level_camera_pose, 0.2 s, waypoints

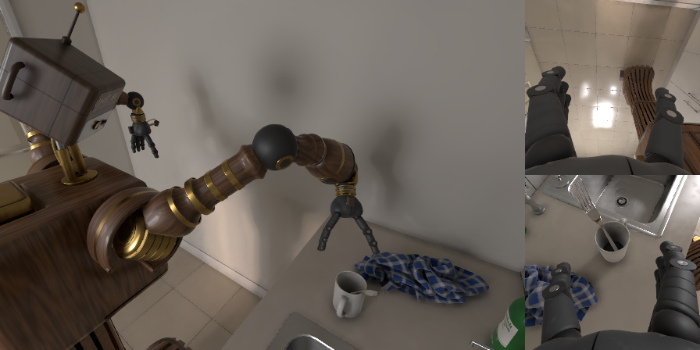R 234 512 548, -7 71 -70, -99 0 10, 126, tips 0 -75 145, 23 75 147, 0 73 147, -23 75 147. L -555 428 1110, 0 100 0, 81 0 -59, 126, tips 0 76 145, 23 -74 147, 0 -74 147, -23 -74 147. Camera 1569, -1 45 89, 100 2 0
R559628387493571430401500510126t500500500i500500500m500500500r500500500 L361607527500600500581500441126t500500500i500500500m500500500r500500500

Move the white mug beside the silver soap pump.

R558629386493571430401500510122t500508500i500491500m500493500r500491500
